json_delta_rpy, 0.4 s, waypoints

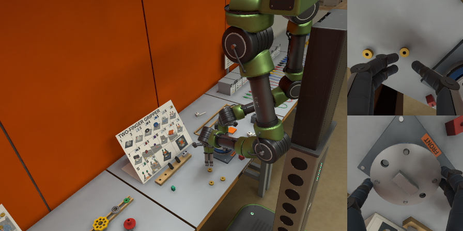R 338 -56 865, 0 0 -100, -77 64 0, 113, tips 0 -65 145, 12 65 146, -12 65 147. L 305 126 875, 0 0 -100, 50 -86 0, 22, tips 0 20 145, 12 -19 146, -12 -19 147. Base. Camera -292 983 1883, 57 -60 -56, -76 -64 -10

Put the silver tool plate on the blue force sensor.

{"right": {"position": {"x": -0.5, "y": 0.1, "z": -2.2}, "rotation": {"roll": 0.1, "pitch": 0.0, "yaw": -0.1}, "grip": 0.78, "thumb": {"thumb_x": 0.0, "thumb_y": 14.8, "thumb_z": 2.5}, "index": {"index_x": 0.0, "index_y": -13.5, "index_z": 2.2}, "middle": {"middle_x": 0.0, "middle_y": -11.5, "middle_z": 2.0}}, "left": {"position": {"x": -0.2, "y": 0.1, "z": 0.0}, "thumb": {"thumb_x": 0.0, "thumb_y": -0.2, "thumb_z": 0.0}, "index": {"index_x": 0.0, "index_y": -0.5, "index_z": 0.0}, "middle": {"middle_x": 0.0, "middle_y": -0.5, "middle_z": 0.0}}}
